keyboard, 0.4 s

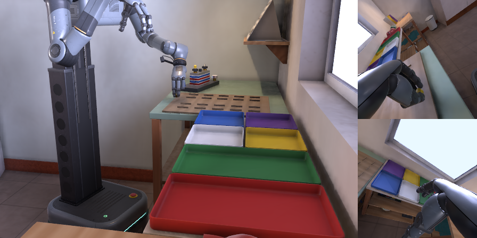R -154 37 1276, 0 100 0, 88 0 -48, 96, tips 17 -13 122, 29 106 123, 6 107 125, -18 107 121. L -13 353 1665, 0 100 0, 1 0 100, 9, tips 17 -31 124, 24 -57 125, 6 -57 125, -13 -40 66. Base. Camera 1198, 0 28 96, 100 0 0

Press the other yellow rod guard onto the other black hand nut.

L> r8 w1 x9 thumb 1 -12 -6 index 0 7 -4 middle 0 6 -3 ring 0 0 -4
